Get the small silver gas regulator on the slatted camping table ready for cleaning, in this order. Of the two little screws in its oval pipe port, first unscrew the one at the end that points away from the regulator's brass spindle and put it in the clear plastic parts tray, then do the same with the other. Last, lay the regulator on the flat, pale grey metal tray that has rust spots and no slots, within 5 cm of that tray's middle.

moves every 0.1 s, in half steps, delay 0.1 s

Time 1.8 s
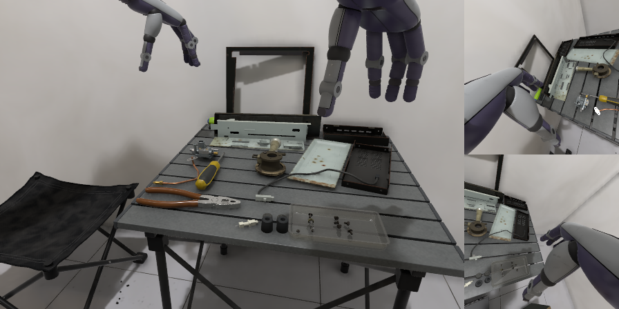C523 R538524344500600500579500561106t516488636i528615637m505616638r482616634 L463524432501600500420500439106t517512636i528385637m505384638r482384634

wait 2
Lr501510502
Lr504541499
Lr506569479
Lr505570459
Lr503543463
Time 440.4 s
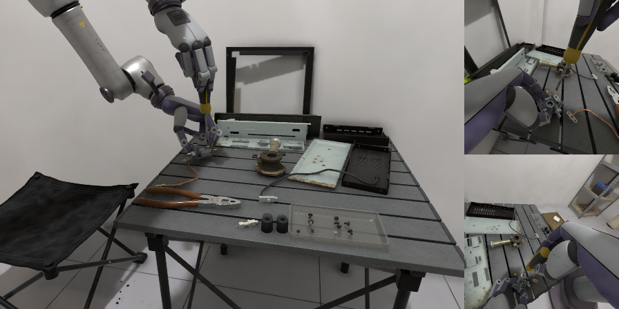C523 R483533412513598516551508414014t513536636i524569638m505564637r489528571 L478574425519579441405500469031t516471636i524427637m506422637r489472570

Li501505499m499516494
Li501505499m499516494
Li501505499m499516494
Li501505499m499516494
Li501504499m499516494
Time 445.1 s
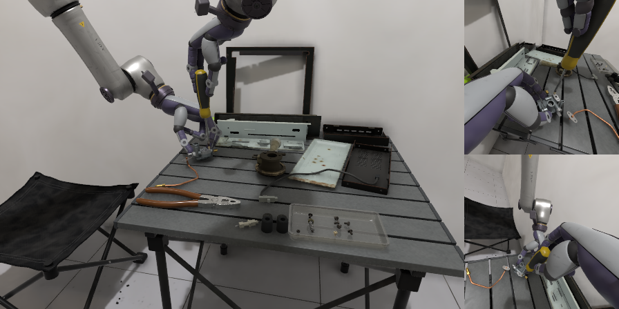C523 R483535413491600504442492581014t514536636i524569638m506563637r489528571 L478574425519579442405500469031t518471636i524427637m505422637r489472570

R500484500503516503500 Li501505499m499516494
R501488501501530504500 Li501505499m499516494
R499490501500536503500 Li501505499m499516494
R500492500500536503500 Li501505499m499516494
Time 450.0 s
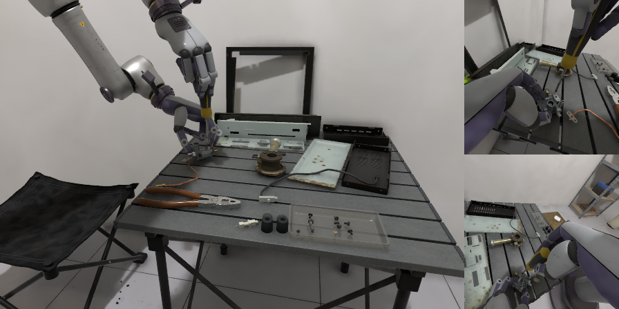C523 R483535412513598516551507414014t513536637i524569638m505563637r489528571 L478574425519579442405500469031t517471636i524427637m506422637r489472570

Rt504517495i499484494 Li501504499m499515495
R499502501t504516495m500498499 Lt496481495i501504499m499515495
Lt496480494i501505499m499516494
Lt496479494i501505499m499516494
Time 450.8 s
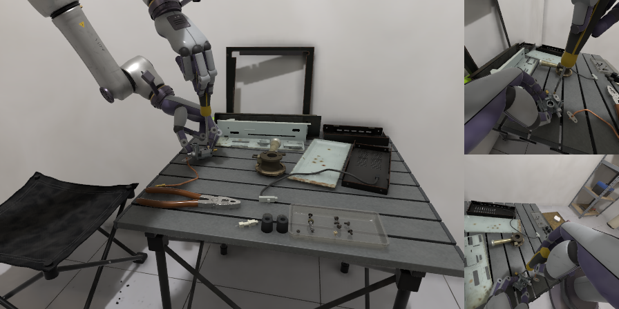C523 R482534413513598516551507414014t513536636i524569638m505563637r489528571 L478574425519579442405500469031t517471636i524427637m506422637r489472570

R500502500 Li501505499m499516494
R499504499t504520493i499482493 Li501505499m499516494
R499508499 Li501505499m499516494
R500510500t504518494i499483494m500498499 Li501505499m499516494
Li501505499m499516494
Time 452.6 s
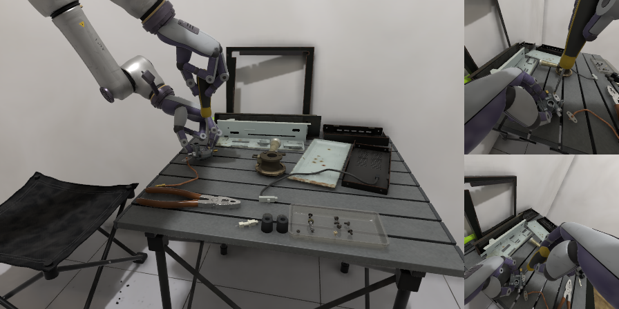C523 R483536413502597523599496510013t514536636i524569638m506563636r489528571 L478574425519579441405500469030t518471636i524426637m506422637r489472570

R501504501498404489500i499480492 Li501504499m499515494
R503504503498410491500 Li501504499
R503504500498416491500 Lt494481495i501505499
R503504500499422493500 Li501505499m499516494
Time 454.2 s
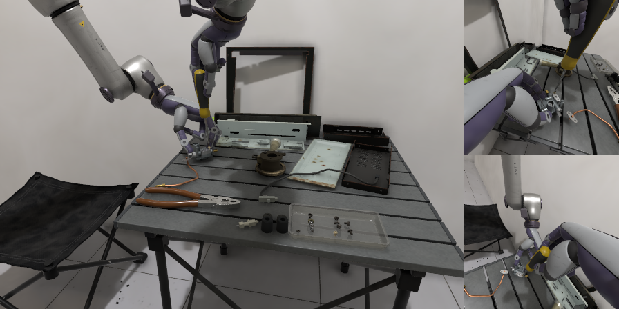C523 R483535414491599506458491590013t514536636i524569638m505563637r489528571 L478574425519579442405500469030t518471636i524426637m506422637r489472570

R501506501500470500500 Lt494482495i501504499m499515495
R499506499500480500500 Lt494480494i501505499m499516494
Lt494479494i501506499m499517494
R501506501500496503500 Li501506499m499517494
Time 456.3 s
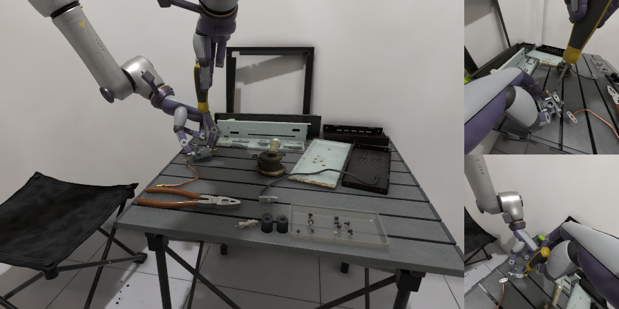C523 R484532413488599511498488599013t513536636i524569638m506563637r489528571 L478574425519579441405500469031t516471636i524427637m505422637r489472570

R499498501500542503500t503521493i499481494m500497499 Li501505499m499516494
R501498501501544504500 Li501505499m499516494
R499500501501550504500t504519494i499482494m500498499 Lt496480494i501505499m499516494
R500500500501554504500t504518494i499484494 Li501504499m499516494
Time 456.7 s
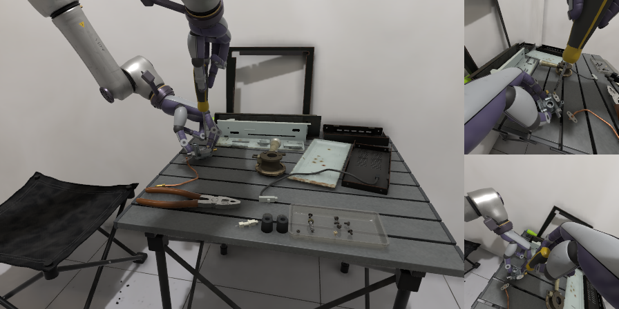C523 R484532413489598516531488594014t512536636i524569638m506564637r489528571 L478574425519579441405500469031t516471636i524427637m506422637r489472570

R499498501500552506500t504516495i499485495 Li501504499m499516494
R499500501500558506500t503515495m500499499 Lt497480494i501504499m499516494
R496500501500570506500 Li501505499m499516494
R499500499500576508500 Lt497479494i501505499m499516494
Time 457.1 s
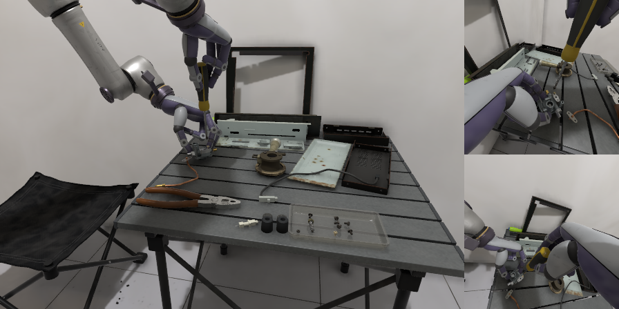C523 R484532413493598520567490574014t513536636i524569638m506564637r489528571 L478574425519579441405500469031t516471636i524427637m506422637r489472570

R501500499501584510500t504518495i499483494m500497499 Li501505499m499516494
R500500500501592510500t505521493i499482493m500495498 Li501505499m499516494
R497500500501600510500 Li501505499m499516494
R496502498502604511500 Li501505499m499516494
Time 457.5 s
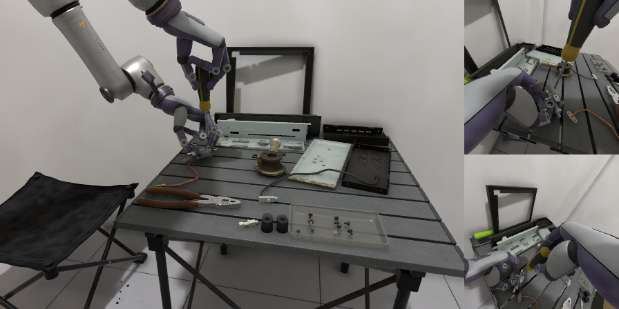C523 R484532413500597523598495519014t513536636i524569638m505564637r489528571 L478574425519579441405500469031t516471636i524427637m506422637r489472570

R499502501501606513500 Li501505499m499516494
R498500504501608513500 Li501505499m499516494
R496500504501598510500 Lt497480494i501505499m499516494
R497502500502582509500 Li501505499m499516494
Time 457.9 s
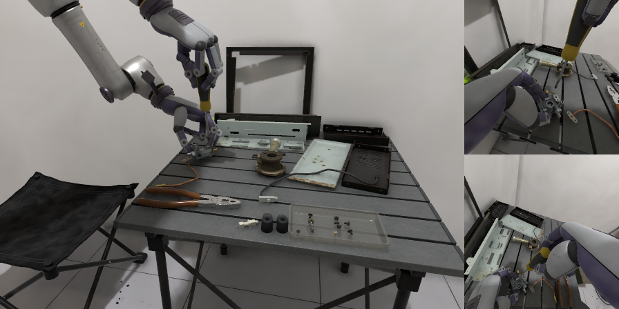C523 R483532413510597520582504443014t513536636i524569638m505563637r489528571 L478574425519579442405500469031t516471636i524427637m505422637r489472570

R501504499503554506500 Li501505499m499516494
R504508502500526503500 Li501505499m499516494
R500510503 Li501505499m499516494
R501510501 Li501505499m499516494
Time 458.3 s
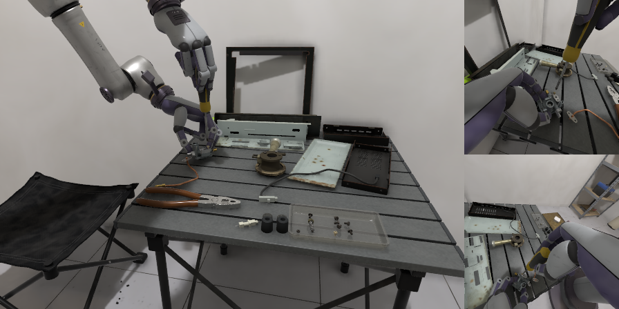C523 R482533413513598516551507414014t513536636i524569638m506563637r489528571 L478574425519579442405500469031t516471636i524427637m506422637r489472570

R501508501 Li501505499m499516494
Li501505499m499516494
Lt498480495i501505499m499516494
Li501505499m499516494
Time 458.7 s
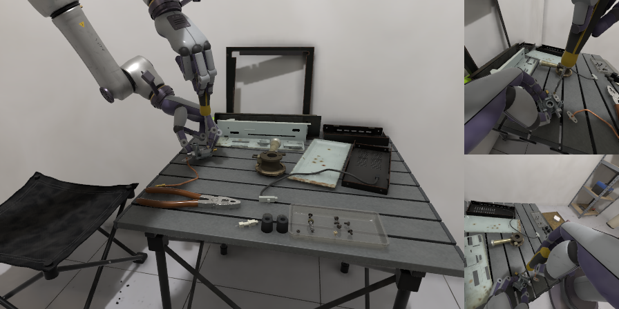C523 R482534413513598516550507414014t513536636i524569638m505563637r489528571 L478574425519579441405500469031t516471636i524427637m505422637r489472570

Li501505499m499516494
Li501504499m499516494
R503502500t505521493m500497499 Li501504499m499516495
R503506500 Lt497481495i501504499m499515495
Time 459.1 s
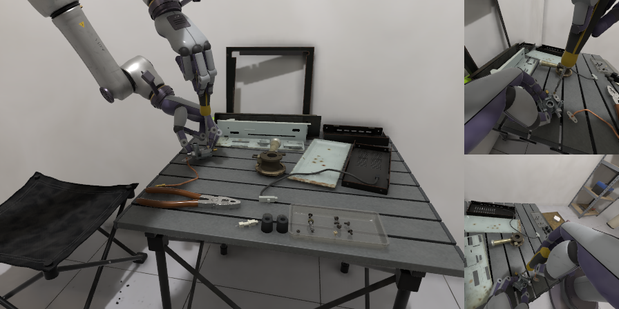C523 R482534413513598516551507414014t513536636i524569638m505563637r489528571 L478574425519579442405500469031t517471636i524427637m505422637r489472570

R500510500 Li501504499m499515495
R500508500 Li501504499m499515494
R500506500 Lt497482495i501504499m499515494
Li501504499m499515494
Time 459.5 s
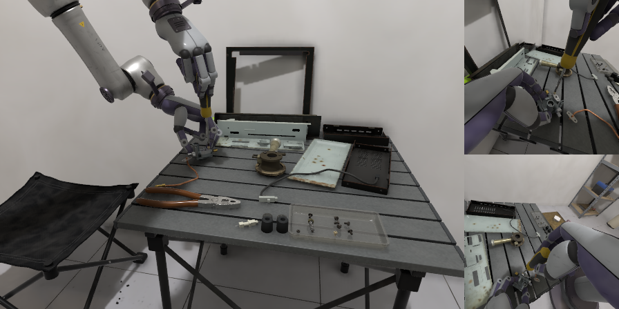C523 R483535413513598516550507414014t513536636i524568638m506563637r489528571 L478574425519579441405500469031t517471636i524427637m506422637r489472570

Li501504499m499515495
Li501504499m499515495
R501504501500490500500 Lt496481495i501505499m499516495
R501504499500470497500 Li501505499m499516494
R500506497500448494500 Li501505499m499516494
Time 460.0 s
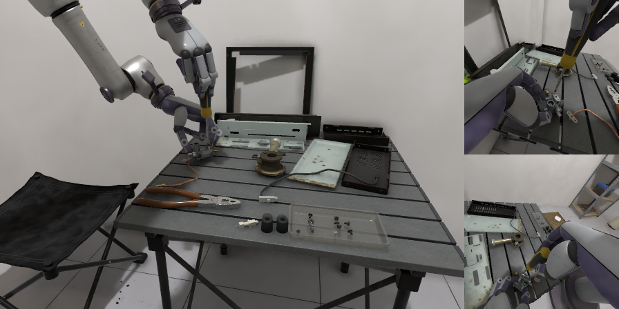C523 R483536413513598516553507415014t513536636i524568638m506563637r489528571 L478574425519579442405500469031t518471636i524426637m506422637r489472570

R499504499499430493500 Li501505499m499516494
R500504500498416491500 Lt495482495i501504499m499515494
R503504500496404490500 Li501504499m499515495
R501504499498398489500 Lt495483495i501504499m499515495
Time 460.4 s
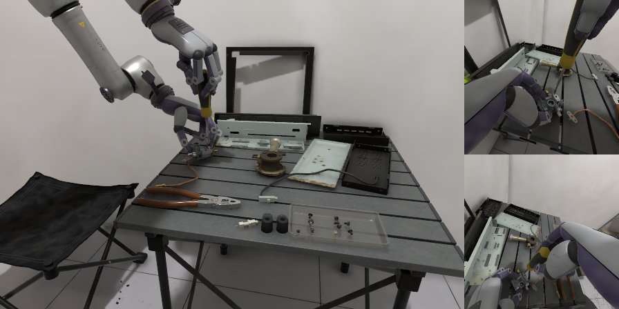C523 R483536413509597521587503451014t514536636i524569638m506563637r489528571 L478574425519579441405500469030t518471636i525426637m506422637r489472570

R500504500498396489500 Li501504499m499515495
R500504500498396489500 Li501504499m499515494
R501504501498398489500 Lt494482495i501504499m499515494
R503504500499404490500 Li501505499m499515494
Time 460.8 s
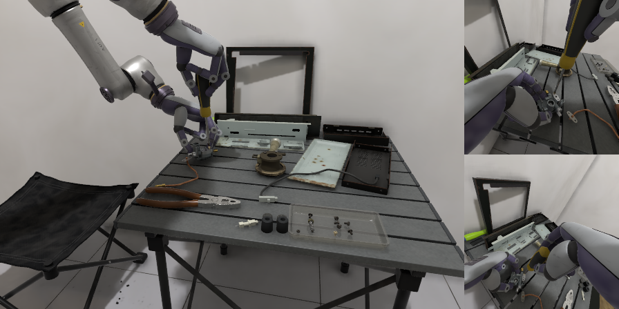C523 R483536413500597523596494526013t514536636i524569638m505563637r489528571 L478574425519579441405500469030t518471636i525426637m506422637r489472570

R504504502498412491500 Lt494481495i501505499m499516495
R501504501498420491500 Li501505499
R503504500500424492500 Li501505499
R504504502500434494500 Lt494482495i501504499m499515494
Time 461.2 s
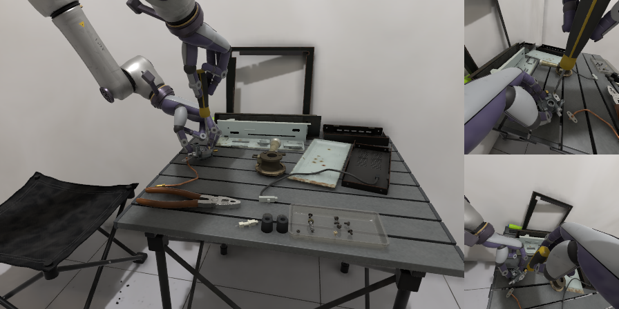C523 R483536413493598518558490581013t514536636i524569638m506563637r489528571 L478574425519579442405500469030t518471636i524426637m506422637r489472570

R501504501500440494500 Lt494483495i501504499m499515494
R503504503500444494500t504522493i499481493m500499500 Lt494484495i501504499
R501504501500448494500 Li501504499m499514495
R501504501502452496500 Li501504499m499514495
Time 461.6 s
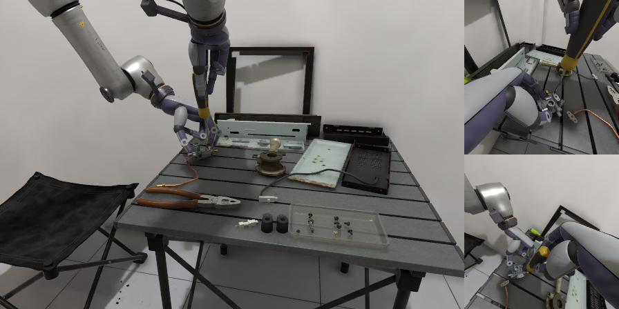C523 R484536413490599513514489598013t514536636i524569638m505563637r489528571 L478574425519579442405500469031t518471636i524426637m506422637r489472570

R500504503502454496500 Lt494482495i501504499m499515495
R501504504500458497500t503521493 Lt494481494i501505499m499516494
R503504503501462499500 Lt494480494i501505499m499516494
R501504501501464499500 Li501505499m499516494
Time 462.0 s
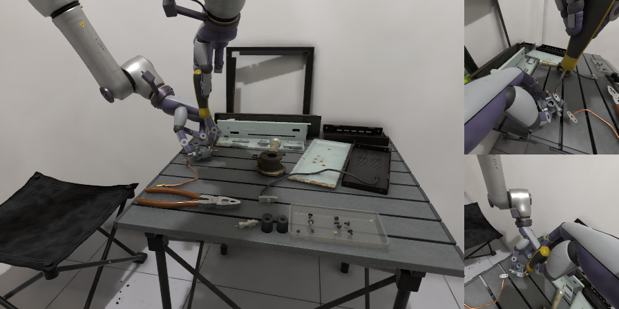C523 R483535414490599508479490597013t514536636i524569638m505563637r489528571 L478574425519579442405500469030t518471636i524427637m505422637r489472570

R500504503501466499500t503520493i499482493 Li501505499m499516494
R500504503501468499500 Li501505499m499516494
R500504500501468499500 Li501505499m499516494
R500506500500472500500 Lt494481495i501505499m499516494
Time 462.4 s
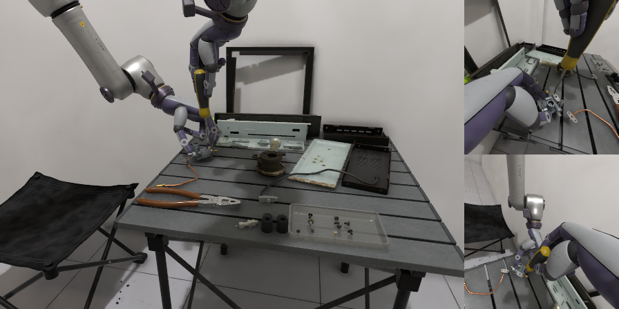C523 R483535414492599506454491588013t514536636i524569638m506563637r489528571 L478574425519579442405500469030t518471636i524427637m505422637r489472570

R500506500500484500500t503521493i499480493m500497499 Li501505499m499516494
Li501505499m499516494
R501504501500498503500 Li501504499
Lt494482495i501504499m499515495
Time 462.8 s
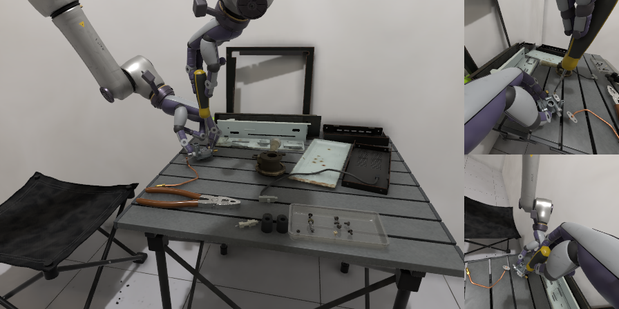C523 R483536413492600504442492581013t513537636i524569638m505563637r489528571 L478574425519579441405500469030t518471636i524427637m506422637r489472570

Li501504499m499515495
Lt494483495i501504499m499515495
Li501504499m499515495
R500502500t504520494i499481493 Li501504499
R500498500500498500500 Li501504499m499515494
R501496501 Li501504499m499515494
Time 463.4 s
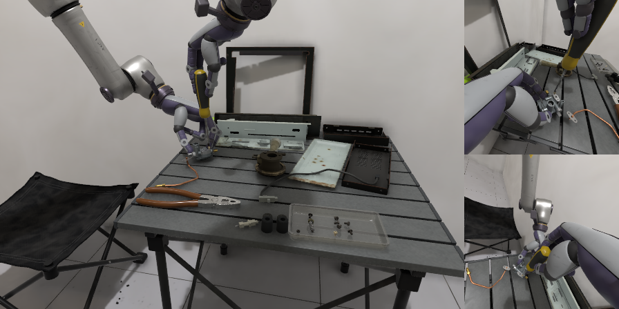C523 R483535413491600504442492581013t513536636i524569638m505564637r489528571 L478574425519579441405500469031t518471636i524427637m505422637r489472570

R500492503 Lt494482495i501504499m499515494
R500488503t503518494i499482494m500498499 Li501504499m499515495
R501486501t503517494i499483494 Lt495481494i501504499m499515494
R500490500t503516495 Lt495480494i501504499m499515494
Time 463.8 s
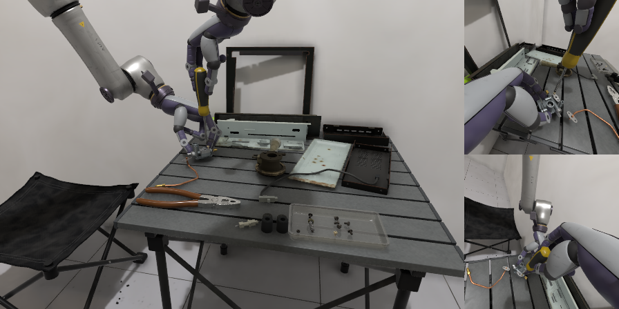C523 R483534414492600504441492581014t513536637i524569638m505564637r489528571 L478574425519579441405500469031t516471636i524427637m506422637r489472570

Rm500499499 Li501504499m499515494
Rm500498499 Li501504499m499516494
Lt496479494i501505499m499516494
Rt503518494i499482494 Li501505499m499516494
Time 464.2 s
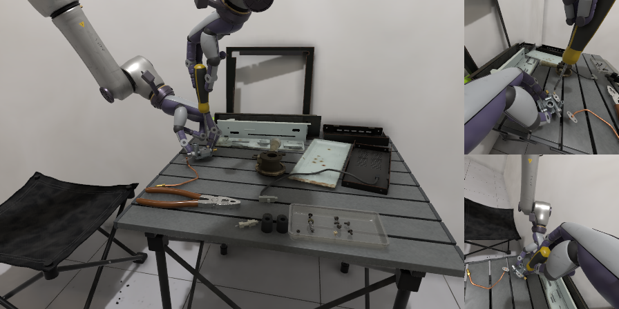C523 R483533414491600504441492581014t513536636i524569638m505564637r489528571 L478574425519579441405500469031t516471636i524427637m505422637r489472570

R500498500 Li501505499m499516494
R500494500 Li501505499m499516494
R501488499 Li501505499m499516494
R504486496500496500500 Li501505499m499516494
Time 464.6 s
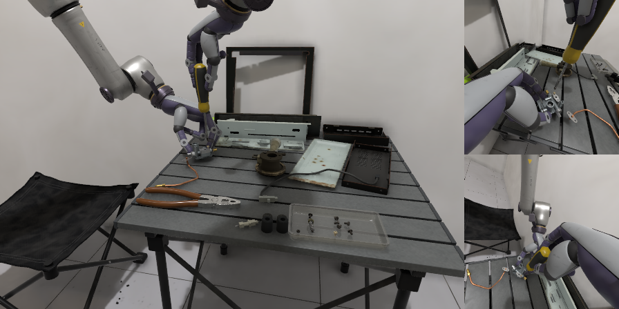C523 R483532413491600504441492581014t513536636i524569638m505564637r489528571 L478574425519579441405500469031t516471636i524427637m506422637r489472570

R510488493497492500500 Li501505499m499516494
R519498482496484498500 Li501505499m499516494
R528510469497476497500 Li501505499m499516494
R530520462502472496500 Li501505499m499516494
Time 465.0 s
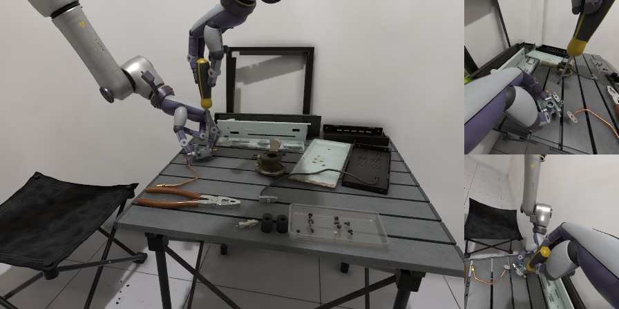C523 R485530411492600502436493576014t513536636i524569638m506564637r489528571 L478574425519579441405500469031t516471636i524427637m506422637r489472570

R527524464506474495500 Li501505499m499516494
R515528472513478491500 Li501505499m499516494
R505528479519484488500 Li501504499m499516494
R501526483522490488500 Lt496480494i501504499m499516494
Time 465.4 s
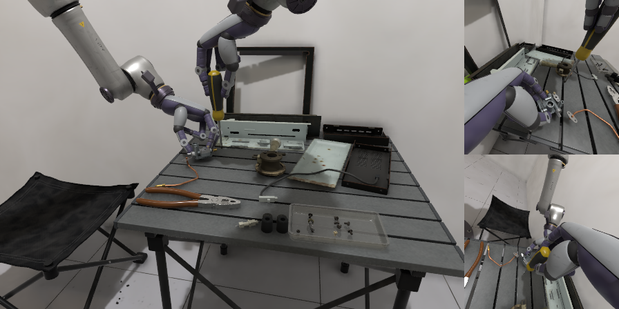C523 R491535404496600506422493563014t513536636i524569638m505564637r489528571 L478574425519579441405500469031t516471636i524427637m506422637r489472570

R501524486522494491500 Li501504499m499516494
R499520490519494491500 Li501504499m499516494
R499520490519494491500t504517495i499483494 Li501505499m499516494
R499522490519494491500 Lt497479494i501505499m499516494
